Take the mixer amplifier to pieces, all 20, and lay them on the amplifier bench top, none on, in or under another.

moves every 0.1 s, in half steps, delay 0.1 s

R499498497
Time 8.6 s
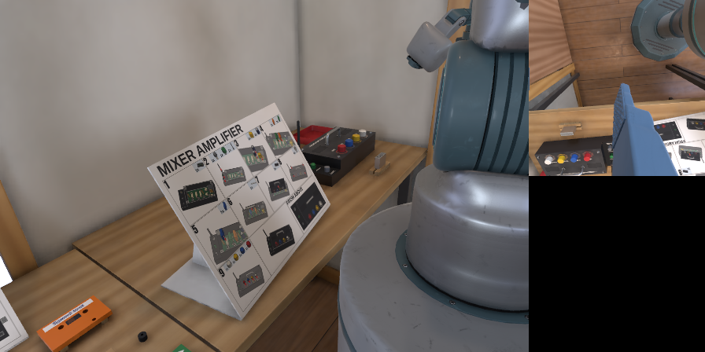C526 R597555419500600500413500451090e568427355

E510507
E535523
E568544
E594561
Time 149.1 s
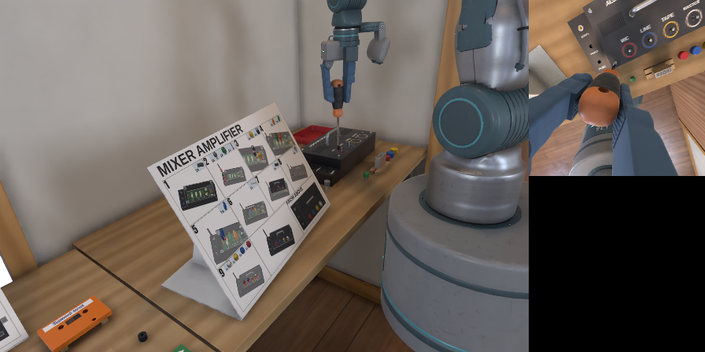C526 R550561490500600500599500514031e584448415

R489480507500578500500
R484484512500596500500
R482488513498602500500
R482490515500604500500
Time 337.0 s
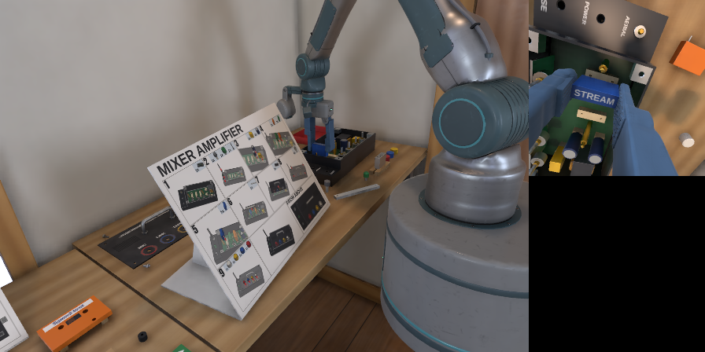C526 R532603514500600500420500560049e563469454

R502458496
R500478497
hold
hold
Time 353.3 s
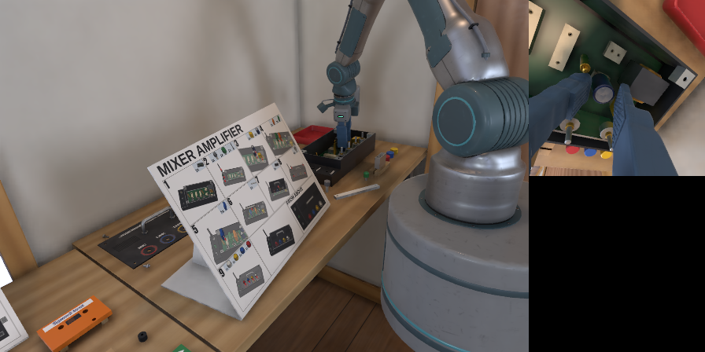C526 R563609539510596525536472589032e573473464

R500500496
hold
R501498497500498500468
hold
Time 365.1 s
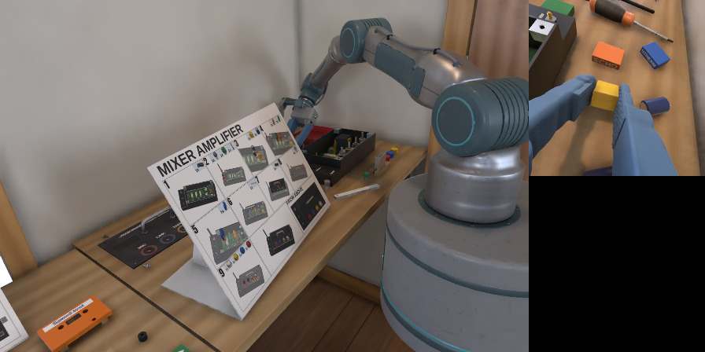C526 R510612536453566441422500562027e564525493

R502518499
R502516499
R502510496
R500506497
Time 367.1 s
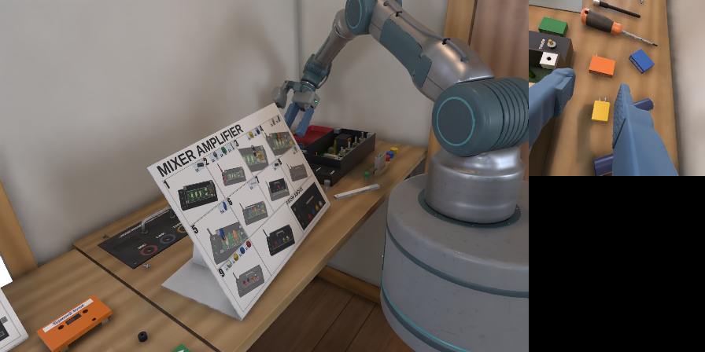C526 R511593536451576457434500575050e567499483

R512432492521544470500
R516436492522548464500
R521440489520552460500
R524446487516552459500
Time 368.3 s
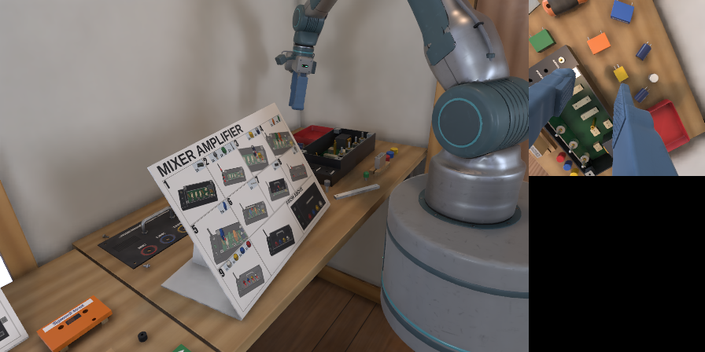C526 R519574532480598498490500600050e567468455

hold
hold
hold
hold
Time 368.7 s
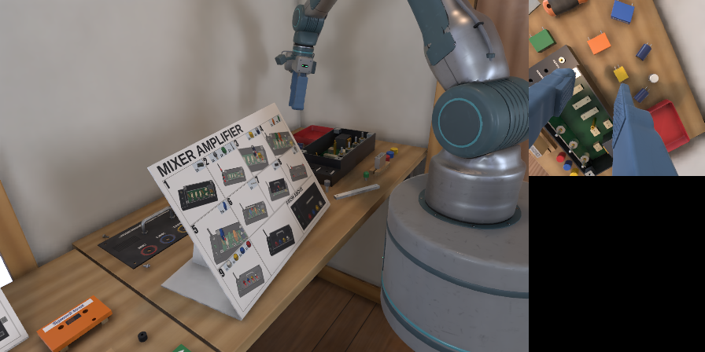C526 R519574532480598498490500600050e567468455

hold
hold
hold
hold
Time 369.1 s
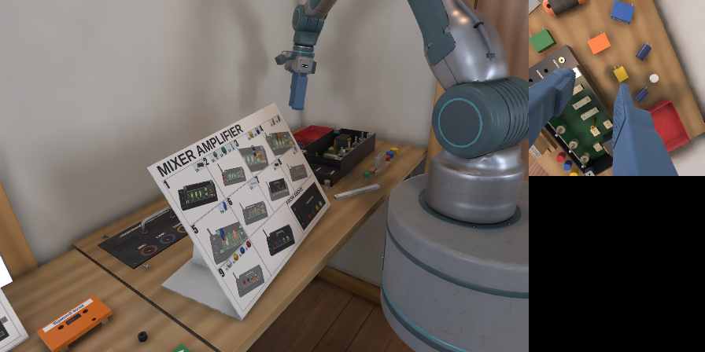C526 R519574532480598498490500600050e567468455

done
